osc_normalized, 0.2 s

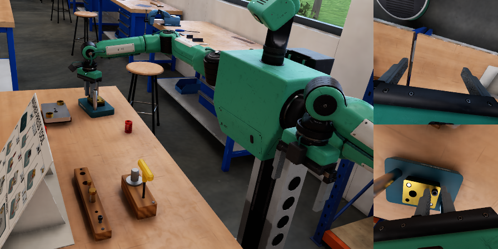R 429 -740 950, 0 0 -100, 48 -88 0, 22. L 333 417 1172, 0 0 -100, 0 100 0, 110. Base. Camera 893 802 1592, -50 -75 -43, -85 51 11

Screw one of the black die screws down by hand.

[0.001, 0.003, 0.005, 0.000, 0.001, 0.615, 0.61, 0.000, 0.000, 0.000, 0.000, 0.000, 0.000, -1.00, 0.000, 0.000, 0.000]
